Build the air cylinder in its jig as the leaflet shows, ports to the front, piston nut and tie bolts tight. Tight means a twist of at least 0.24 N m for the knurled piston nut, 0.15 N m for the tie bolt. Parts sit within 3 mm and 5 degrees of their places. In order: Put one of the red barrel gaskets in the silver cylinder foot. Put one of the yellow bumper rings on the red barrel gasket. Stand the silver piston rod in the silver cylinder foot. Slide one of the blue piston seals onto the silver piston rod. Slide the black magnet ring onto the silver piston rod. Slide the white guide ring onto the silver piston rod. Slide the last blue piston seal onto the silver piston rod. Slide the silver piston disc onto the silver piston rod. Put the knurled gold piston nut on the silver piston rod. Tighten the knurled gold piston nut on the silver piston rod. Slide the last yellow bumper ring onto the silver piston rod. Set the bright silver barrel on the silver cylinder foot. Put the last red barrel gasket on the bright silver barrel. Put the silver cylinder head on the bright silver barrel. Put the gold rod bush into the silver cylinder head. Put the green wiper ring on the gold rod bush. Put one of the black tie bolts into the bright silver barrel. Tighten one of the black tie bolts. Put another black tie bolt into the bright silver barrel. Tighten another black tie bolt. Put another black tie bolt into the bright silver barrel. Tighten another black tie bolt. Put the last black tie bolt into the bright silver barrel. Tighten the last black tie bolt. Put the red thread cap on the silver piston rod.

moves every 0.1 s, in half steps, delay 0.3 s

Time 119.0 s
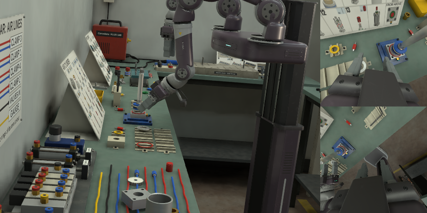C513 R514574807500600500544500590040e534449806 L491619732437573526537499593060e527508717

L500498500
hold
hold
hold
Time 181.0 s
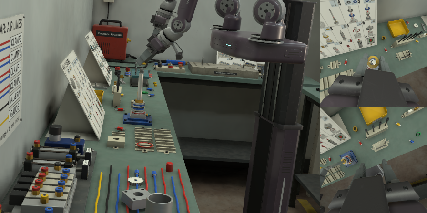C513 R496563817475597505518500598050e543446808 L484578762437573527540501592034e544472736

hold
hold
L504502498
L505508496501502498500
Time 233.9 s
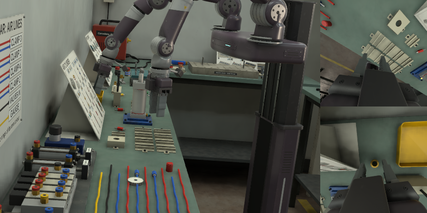C513 R437620799475597495479500598050e498512803 L505608667501600501449499586039e535489683

L511510459
L506502487
hold
hold
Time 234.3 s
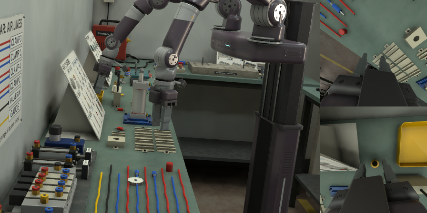C513 R437619799475597495479500598050e498512803 L509614650500600501442499581039e539496671

hold
hold
L500498500
L499498502
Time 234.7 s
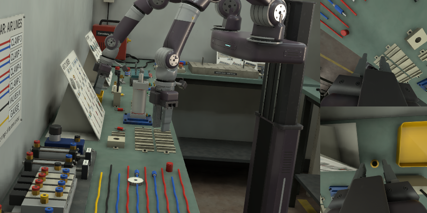C513 R437620799475597495479500598050e498512803 L509614649500600500442500582039e539497670

L501498503
hold
hold
R503522499
R503546499
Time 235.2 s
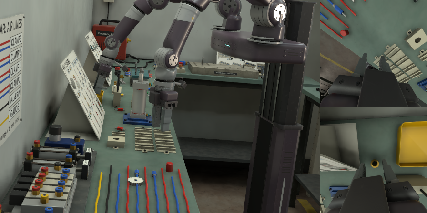C513 R437620799475597495479500598050e498512803 L509614649500600500442500582039e539497670

R503552502
R502544504499500502500
R503530502
R503516499
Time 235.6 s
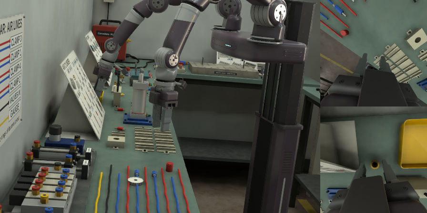C513 R437625799475597495479500598050e498517803 L509614649500600500442500582039e539497670

hold
hold
hold
hold
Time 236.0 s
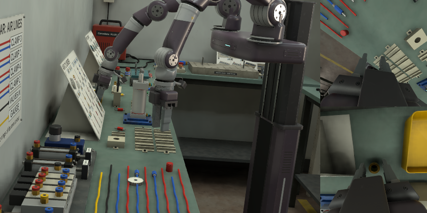C513 R437632799475597495479500598050e498524803 L509614649500600500442500582039e539497670

R502498501500500500460
R502498501500500500460
R503498499500500500462
hold
hold
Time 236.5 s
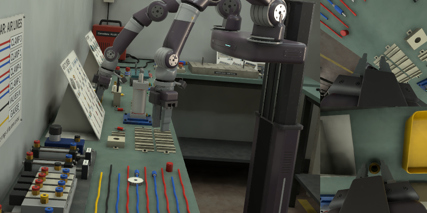C513 R437632799475597495479500598032e498525803 L509614649500600500442500582039e539497670

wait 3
R506466502
R514434500500502500500
R533418493
R552416487
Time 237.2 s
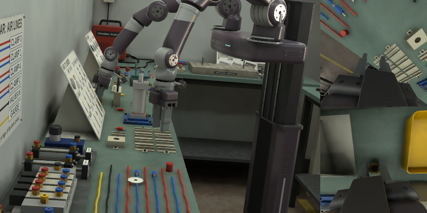C513 R437632799475597495479500598032e498524803 L509614649500600500442500582039e539497670

R562420479
R565426471499498497500
R563426460499496497500
R560426454499494497500
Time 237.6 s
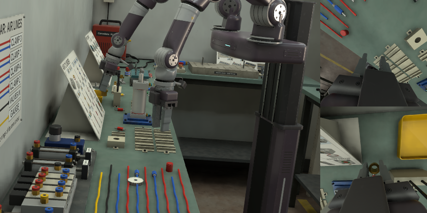C513 R447612796473596495480499598032e502499801 L509614649500600500442500582039e539497670

R556428449499492497500
R554428445499490497500
R554428445500488500500
R553428446500488500500
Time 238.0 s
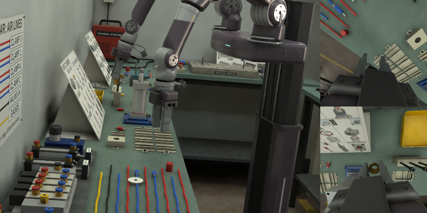C513 R460596786474596494476500597032e510481795 L509614649500600500442500582039e539497670

R552428444499488497500
R552430441499486497500
R557436440498484499500
R558448442498484499500
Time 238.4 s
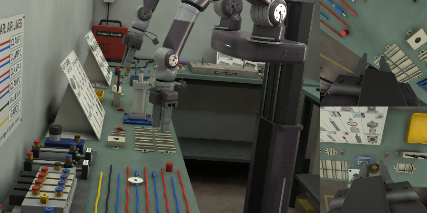C513 R469582776474596492469499595032e518469790 L509614649500600500442500582039e539497670

R550480454499486497500
R537512467499490497500
R518514483
R505504496
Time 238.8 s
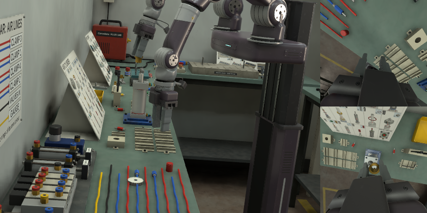C513 R482571762476597489457499590032e532458785 L509614649500600500442500582039e539497670

hold
hold
hold
R503498502
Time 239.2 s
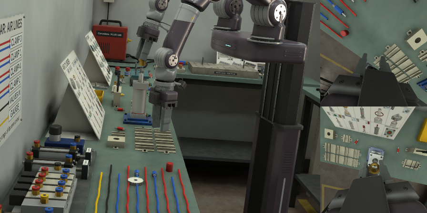C513 R484573759477597489456500590032e532459783 L509614649500600500442500582039e539497670

hold
hold
R502498504
hold
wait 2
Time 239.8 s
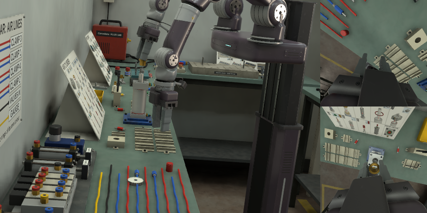C513 R485573759477597489456500590032e532459783 L509614649500600500442500582039e539497670

R502512501
R499528502500498500500
R499538502
R501542503
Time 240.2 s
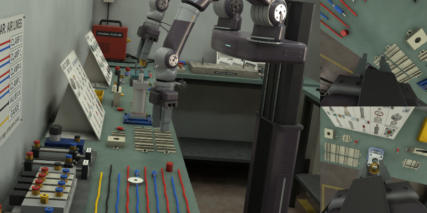C513 R485573760477597489456500590032e532458783 L509614649500600500442500582039e539497670

R504550505
R504554505
R505546503
R505534503
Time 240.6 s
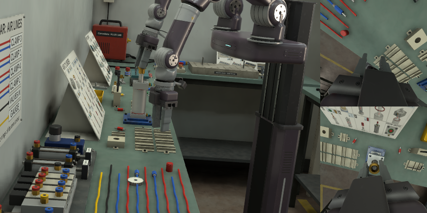C513 R484584760477597489455500589032e526466781 L509614649500600500442500582039e539497670

R504526505
R504520505
R502510504
Re473494487
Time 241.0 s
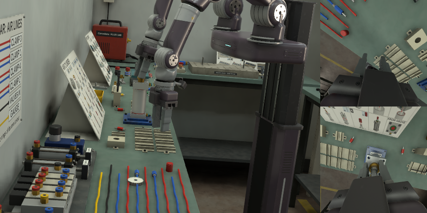C513 R484593760477597489455500589032e523472779 L509614649500600500442500582039e539497670

Re473490487
Re471488486
Re484494492
Re484494492
R502498501500500500518
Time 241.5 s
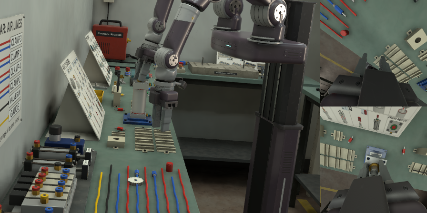C513 R484595760477597489455500589032e523475779 L509614649500600500442500582039e539497670

hold
R502498504
hold
hold
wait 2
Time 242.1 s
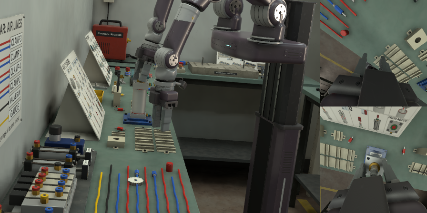C513 R484595760477597489455500589050e523475779 L509614649500600500442500582039e539497670

R529482517
R553466536500502500500
R550474562500512500500
R535492588500522500500
R515506604500530500500
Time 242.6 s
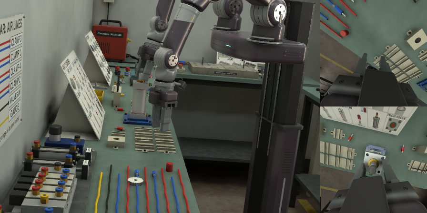C513 R488592762477597489455500589050e524473780 L508614649500600500442500582039e539497670

R503518610500536500500
R498526611501536498500
R497528609501538498500
R497526609502540501500
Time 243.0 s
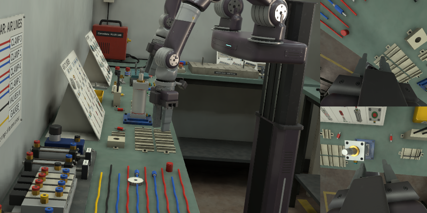C513 R494591781475596493472500596050e529469790 L509614649500600500442500582039e539497670

R498528611502538501500
R495528612502538501500
R493528611502538501503
R493526608502536501500
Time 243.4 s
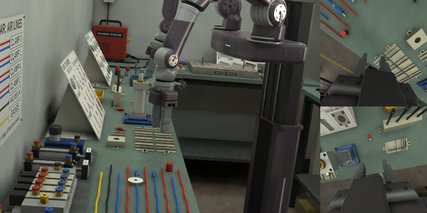C513 R493597804475597500501500600050e525473803 L509614649500600500442500582039e539497670

R497526606503534499500
R499526605503532499496
R498524607502532501500
R500522608502530501500
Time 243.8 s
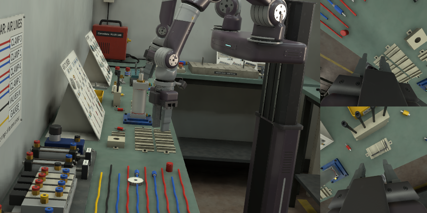C513 R491604828476597506528501596053e522480818 L509614649500600500442500582039e539497670

R500520608502528501500
R500522608502526501500
R500524608502526501500
R501524609502524501503
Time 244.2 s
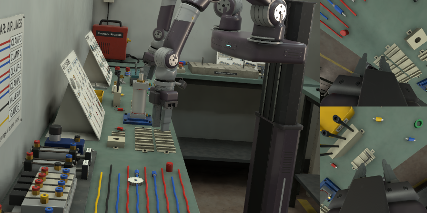C513 R490610850478597512549500587049e521487832 L509614649500600500442500582039e539497670

R501524609502522501500
R501526609502520501500
R500526608502518501496e497544565 Le502502501
R498524607502516501500
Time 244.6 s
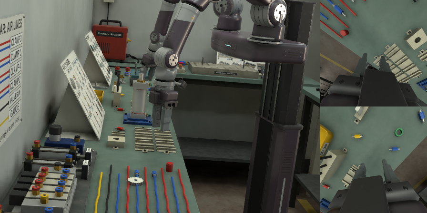C513 R489616876481597517566500575052e523497847 L509614649500600500442500582039e539497670

R499524603502516501500
R499520591502514501500
R500514575502510501500
R502506544503506499500
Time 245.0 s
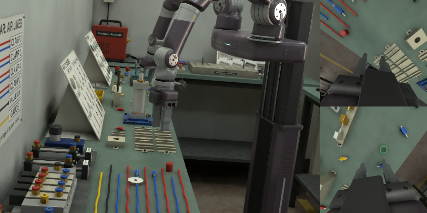C513 R488622896483597518574501568048e523505857 L509614650500600500442500582039e539497671

hold
hold
hold
hold
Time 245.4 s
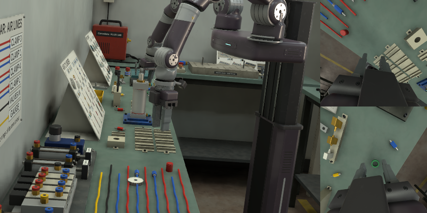C513 R487625909484597519578500563048e525516863 L509614650500600500442500582039e539497671

hold
hold
R501498498
hold
hold
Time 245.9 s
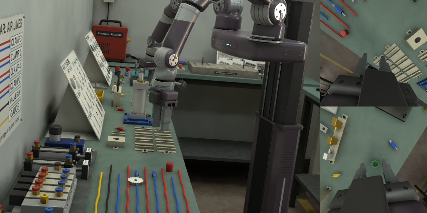C513 R487625909484597520578500563048e525516863 L509614650500600500442500582039e539497671

hold
R506520499
R509544501
R509550501
R504544501501500503500
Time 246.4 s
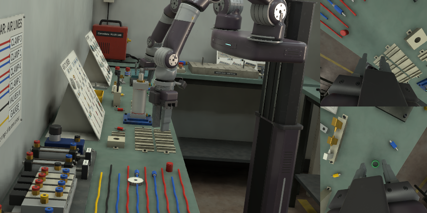C513 R487625909484597520578500563048e525516862 L509614650500600500442500582039e539497671

R503532499
R503516499
R501504498
hold
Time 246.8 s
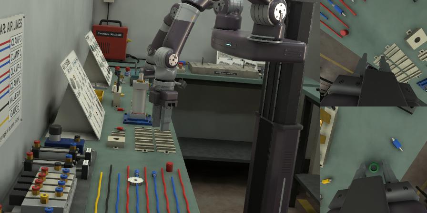C513 R488636910484597520578500562048e526527863 L509614650500600500442500582039e539497671

hold
R503498499
R503498499500500500460
R503498499500500500460
R501496498500500500460
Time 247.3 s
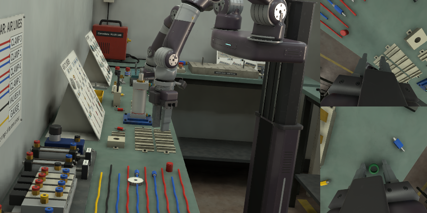C513 R488638910483597520578500563048e527530862 L509614650500600500442500582039e539497671

R501496498500500500490
R503498499500500500490
R503498499500500500490
hold
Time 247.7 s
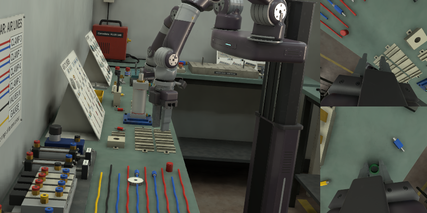C513 R488638910484597520578500563031e527530862 L509614650500600500442500582039e539497671

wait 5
R502496497
hold
hold
hold
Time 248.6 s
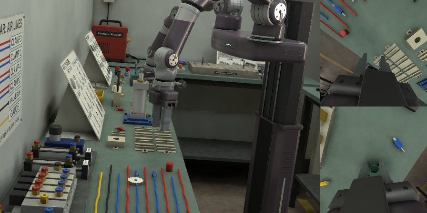C513 R488638910484597520578500563031e527530862 L509614650500600500442500582039e539497671

R502468487
R500440471500496500500
R499436444500490500500
R500444418498488499500
R501450405498486499500
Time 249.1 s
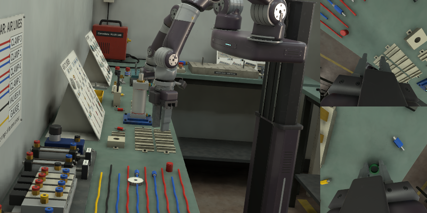C513 R488633908483596520578500563031e525521862 L509614650500600500442500582039e539497671

R503456401498484499500
R502460400498482499500
R499460401498482499500e493450445
R497460400498480499500e503458435
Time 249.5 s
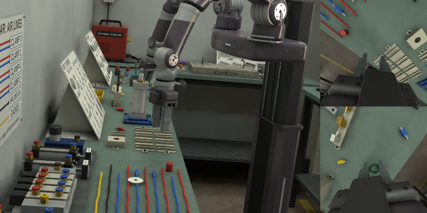C513 R488621890481596519571500570031e522503854 L509614649500600500442500582039e539497671

R499460398498478499500e510458432
R499460398498478499500e510458432
R497460397498476499500e511460433
R495460396498474499500e512464431
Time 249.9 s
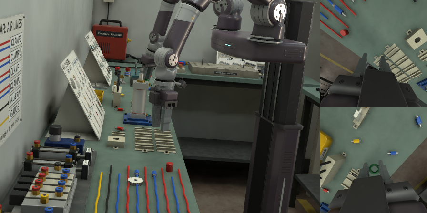C513 R487614871479596517562500579031e522494844 L509614650500600500442500582039e539497671

R495460396498474499500e514462432
R494458397499472502500
R494458397499470502500
R495458396498470499500
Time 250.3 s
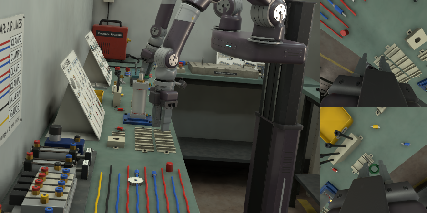C513 R487605850477597512547500588031e525485830 L509614649500600500442500582039e539497671

R495456396498470499500
R495454396498468499500
R495456396498466499500
R498458395498466499500
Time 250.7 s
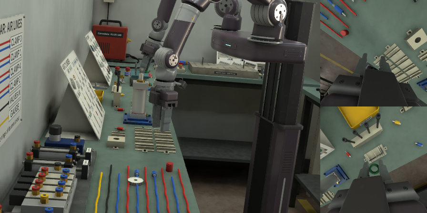C513 R486596828474596507526500596031e528476817 L509614649500600500442500582039e539497671

R499460393498468499500
R499460393498468499500
R500462396498468499500
R502464396498468499500
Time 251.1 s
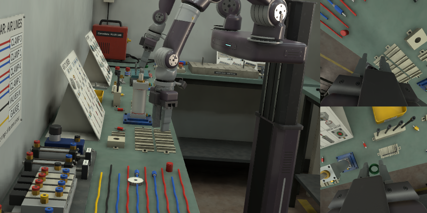C513 R485585804474597500499500600031e533467802 L509614649500600500442500582039e539497671

R503464394497468501500
R502468393497468501500
R501478397498470499500
R500502418498476499500
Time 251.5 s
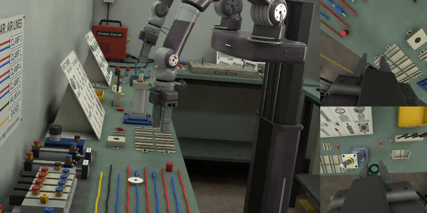C513 R485578784475597495478499598031e536464795 L509614649500600500442500582039e539497671

R502526443497484501500
R500522471497492501500
R503506492
hold
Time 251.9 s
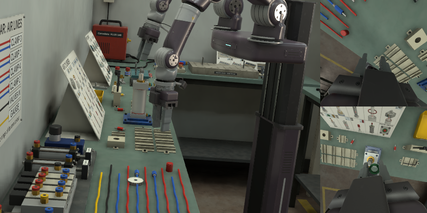C513 R485576761477597490457499590031e535465785 L509614649500600500442500582039e539497671

R503498502
hold
hold
R499500502
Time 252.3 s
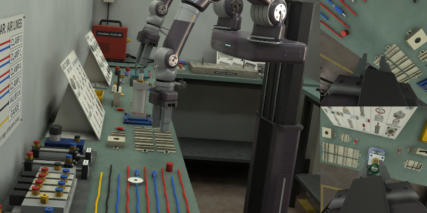C513 R485578759477597488455500589031e535466784 L509614649500600500442500582039e539497671

R499500504
hold
hold
hold
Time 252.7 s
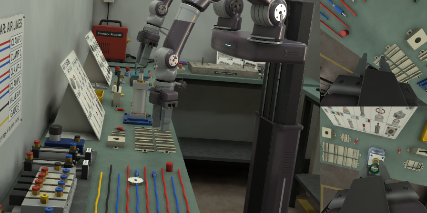C513 R484578759477597488455500589031e534466784 L509614649500600500442500582039e539497671

R499502504
R498510506
R499518504
R501526503
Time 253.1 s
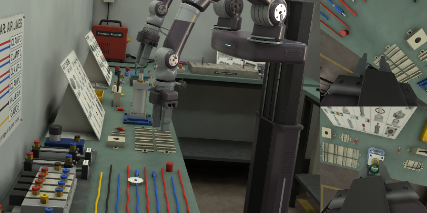C513 R484578759477597488455500589031e534466784 L509614649500600500442500582039e539497671

R502534504
R501538503
R501536503
R502532501500500500500
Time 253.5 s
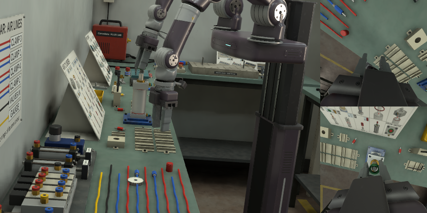C513 R484583760477597488455500589031e532469784 L509614649500600500442500582039e539497671

R503526502
R501520503
R502516504
R502514504
